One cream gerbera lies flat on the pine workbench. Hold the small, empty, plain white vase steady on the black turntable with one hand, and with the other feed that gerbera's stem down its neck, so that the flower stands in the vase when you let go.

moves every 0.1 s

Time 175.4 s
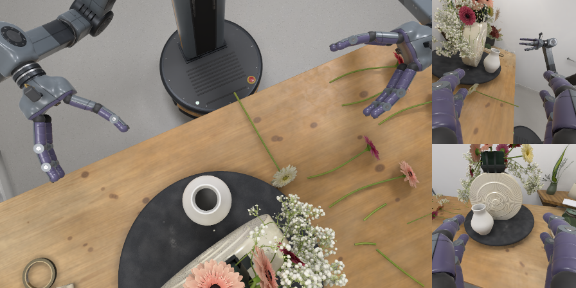C578 R428671283558533425421498438152t522413676i522587676m478587676r478413676e398728403 L580672324415526455448469580151t522588676i522412676m478412676r478588676e621708445

Rt500501500i500499500m500499500r500501500 Lt500499500i500501500m500501500r500499500
R501501499500499500500t500509500i500491500m500491500r500509500 L499501499501499500500t500491500i500509500m500509500r500491500
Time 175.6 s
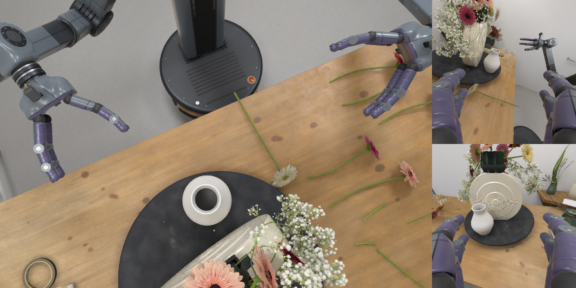C578 R429671283558533425421498438152t522413676i522586676m478586676r478414676e398728403 L580672324415526455448469580151t522587676i522413676m478413676r478587676e621708445

R504503497500498500500t500512500i500488500m500488500r500512500 L497504498503497499500t500488500i500512500m500512500r500488500
R508507493500496499500t500511500i500489500m500489500r500511500 L494508496507495499500t500489500i500511500m500511500r500489500
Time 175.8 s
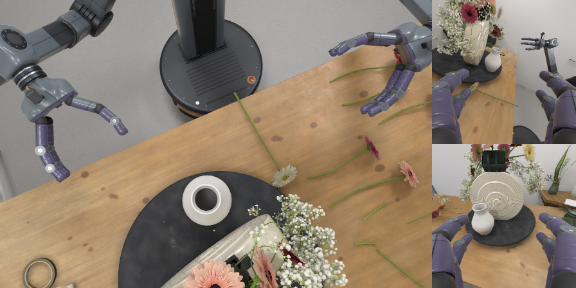C578 R430672282560533427423499437135t522423676i522577676m478577676r478423676e398728403 L580673323416528453446467577136t522577676i522423676m478423676r478577676e621708445

R512510490499493499500t500508499i500490499m500490499r500510499 L491513493511492499500t500492500i500511500m500511500r500489500
R515512487499491499500t500505500i500490500m500490500r500510500 L489516491513490498500t500495500i500511500m500511500r500489500
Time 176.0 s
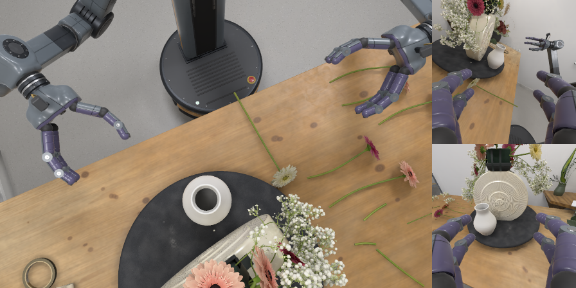C578 R433675279564532430427499432125t522428676i522571676m478571676r478429676e399728402 L577677322420533451441460570125t522573676i522428676m478428676r478572676e622707446

R516513486500491499500t500505500i500496500m500496500r500504500 L488517490514489497500t500495500i500511500m500511500r500489500
R516514487500490499500t500506500i500496500m500496500r500504500 L488518489515489497500t500494500i500511500m500511500r500489500
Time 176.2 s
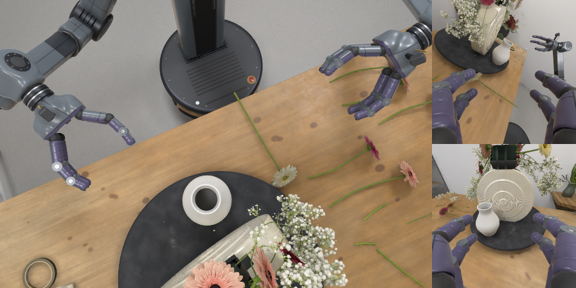C578 R437678276569532435432499427119t522430676i522568676m478568676r478432676e399727399 L575681319425541448434454560115t522570676i522435676m478435676r478565676e623705447

R517514487499490499500t500499501i500494501m500494501r500506501 L488519489515489497500t500493500i500511500m500511500r500489500
R517513487499491498500t500507501i500480500m500480500r500520500 L488519490514489497500t500492500i500511500m500511500r500489500
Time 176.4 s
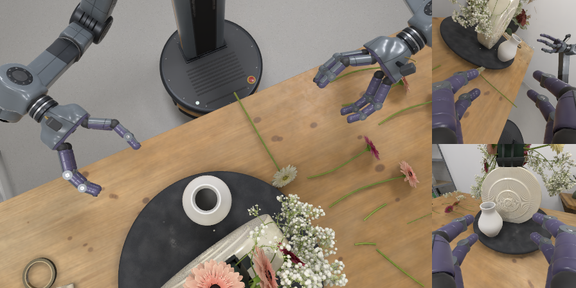C578 R441681274574531440438499422114t522431677i522564676m478564676r478436676e399727396 L572685317430548447429450549104t522565676i522442676m478442676r478558676e625703446

R517512487500491498500t500501500i500499500m500499500r500501500 L487519489514489498500t500492500i500512500m500512500r500488500
R517512488500490499500t500511500i500490500m500490500r500510500 L487521489515489498500t500491500i500512500m500512500r500488500
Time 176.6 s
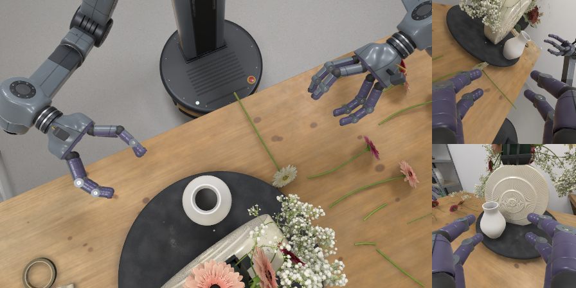C578 R445684271579530446444500417104t522435677i522558677m478558677r478442677e400727393 L570690314435555448425446537092t522560676i522449676m478449676r478551676e626701444

R518512488499490499500t500499499i500510499m500510499r500490499 L487521489515489497500t500491500i500512500m500512500r500488500
R518513488499491499500e507499483 L486522488514489497500t500491500i500512500m500512500r500488500
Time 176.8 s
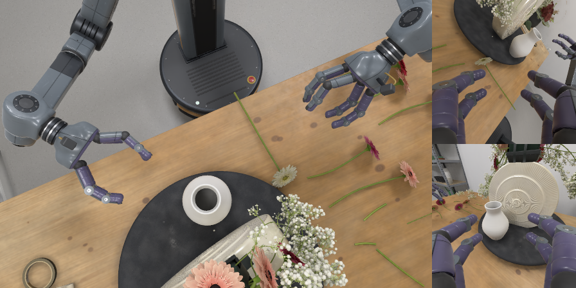C578 R449686268583529452450500413103t522437676i522559676m478559676r478441676e400726389 L567695312441562449421444524079t522554676i522456676m478456676r478544676e626699440

R518512488500491499500e508499482 L486523487514489497500t500491500i500512500m500512500r500488500
R518512488500490499500 L486524487514489497500t500489500i500512500m500512500r500488500
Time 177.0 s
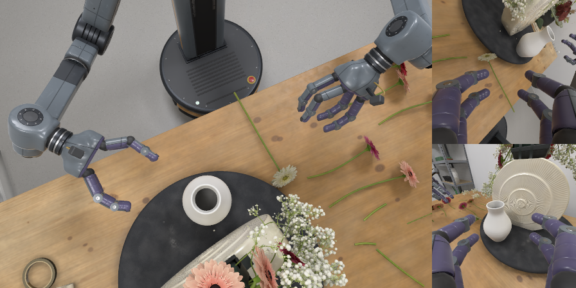C578 R453689266587528458457500410111t522435676i522565676m478565676r478435676e402726385 L564701309446569451418444511067t522548676i522463676m478463676r478537676e625698436

R518511489499490499500 L485524487514489497500t500488500i500512500m500512500r500488500
R518511490499491499500 L484527486515489497500t500488500i500513500m500513500r500487500
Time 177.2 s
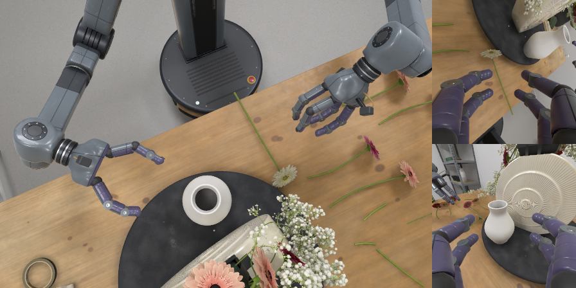C578 R457692264590527465464500407112t522434676i522565676m478565676r478435676e403725381 L561707306451575455417445498052t522541676i522470676m478470676r478530676e624697430

R519510490500491498500 L483529486515489497500t500488500i500506500m500506500r500494500
R519510490500490499500 L483531486514489498500t500487500i500506500m500506500r500494500
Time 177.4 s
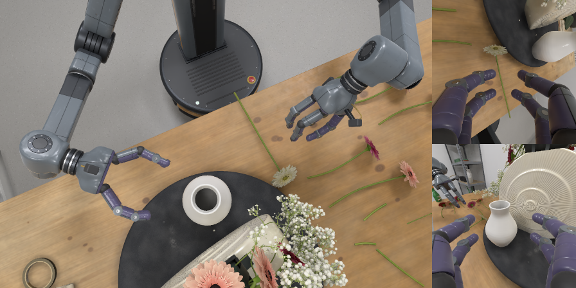C578 R462694262593526472471501404112t522434676i522565676m478565676r478435676e405724377 L557714303456581460416447484039t522533676i522475676m478475676r478525676e621696424

R519509491499491499500 L483532485513490498500t500487500
R518507494499492499500 L485531486511491497500t500495498i500511497m500511497r500489497
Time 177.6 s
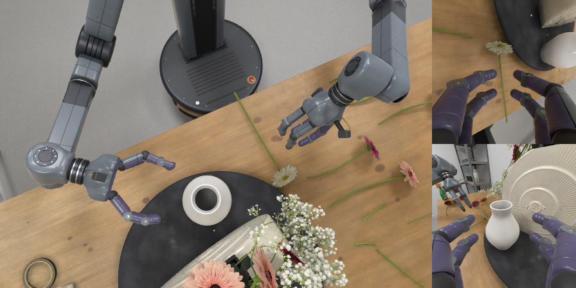C578 R466696260594525478478500403112t522434676i522565676m478565676r478435676e406722372 L553721299460585466417450473029t522525676i522477676m478477676r478523676e618697418

R515506496500493499500 L487527488509493498500t500496500i500501500m500501500r500499500e483504480
R511503498500495499500 L490520492506495499500
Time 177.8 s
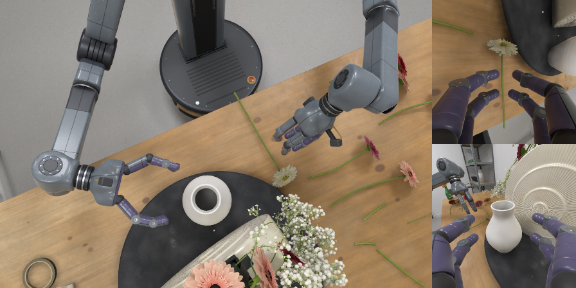C578 R468697260595524482482500402112t522434676i522565676m478565676r478435676e408721369 L552726297462587469418453468024t522525675i522482675m478482675r478518675e614697413

R507501499500497500500 L493513495503497499500
R504500499 L497506497501498499500t500499500
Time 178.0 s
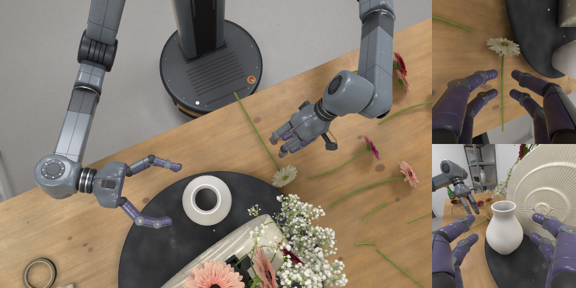C578 R470697259596524485485500401112t522434676i522565676m478565676r478435676e409721368 L550729296464588470419455464026t522523676i522478676m478478676r478522676e612698411

Li500499500m500499500r500501500
hold
hold
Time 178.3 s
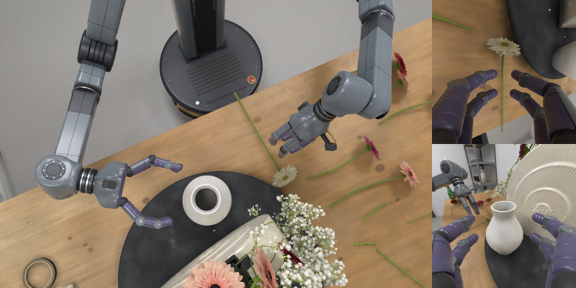C578 R470697259596524485485500401112t522434676i522565676m478565676r478435676e409720367 L550729296464589470419455463026t522522676i522478676m478478676r478522676e612698411

R501500501 L500501500
R507502500 L498505499
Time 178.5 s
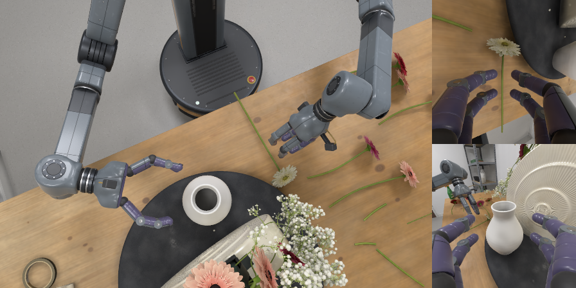C578 R470697259596524485485500401112t522434676i522565676m478565676r478435676e409721368 L550730296464588470419455463026t522522676i522478676m478478676r478522676e612698411

R514504498 L496510497500501501500
R521505497 L494516495499501502500
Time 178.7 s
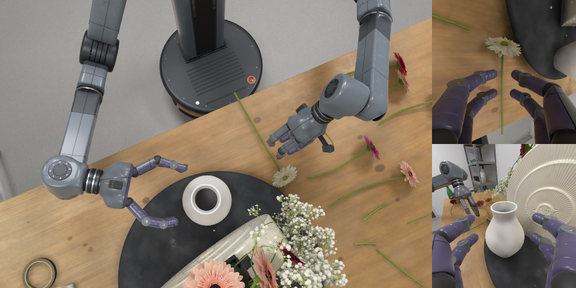C578 R474698259596524485485500401112t522434676i522565676m478565676r478435676e410721367 L548732295463588470419454464026t522522676i522478676m478478676r478522676e611698411

R525506496 L492520494499500502500
R527506496 L492522494499500502500
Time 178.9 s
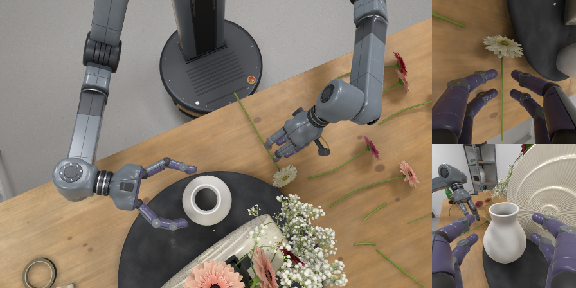C578 R480700258596524485485500401112t522434676i522565676m478565676r478435676e412722367 L546737294462587470420453464026t522522676i522478676m478478676r478522676e610700411

R526506497e514505497 L492520495499500502500
R522506498 L493517495499500502500
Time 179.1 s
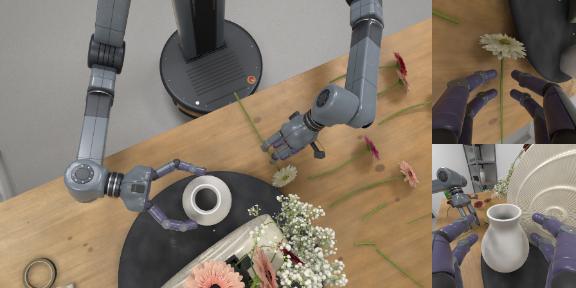C578 R486701257596524485485500401112t522434676i522565676m478565676r478435676e415722366 L545742292460587470420451465026t522522676i522478676m478478676r478522676e608702411

R518504498 L494513496
R512502498 L496509498
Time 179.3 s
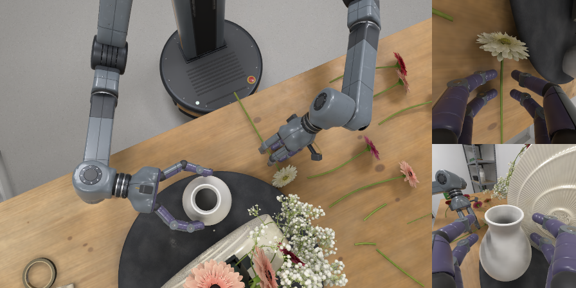C578 R490702257596524485485500401112t522434676i522565676m478565676r478435676e417723365 L544744292460586469420450465026t522522676i522478676m478478676r478522676e607703410

R507501499 L498505499499500500500
R503501500 L499502499
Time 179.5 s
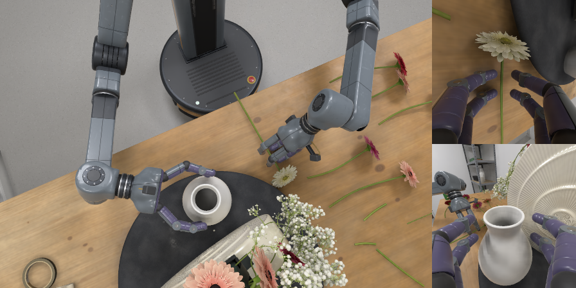C578 R491702256596524485485500401112t522434676i522565676m478565676r478435676e417723365 L543745291460586469420450465026t522522676i522478676m478478676r478522676e606704410

hold
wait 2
Rt500510500i500494500m500494500r500506500 L501501501t500495500i500505500m500505500r500495500
